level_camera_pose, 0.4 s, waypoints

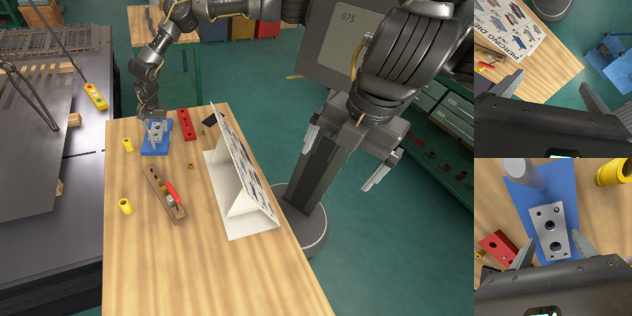R -314 730 787, 0 100 0, -100 0 -7, 72. L 200 317 270, 0 100 0, 75 0 -67, 110. Base. Camera 1635, 5 76 65, 100 -6 0
R421682447500600500400500493072 L550579318500600500575500433110 B500500500

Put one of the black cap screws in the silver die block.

R422676447499600500400499493072 L550579317
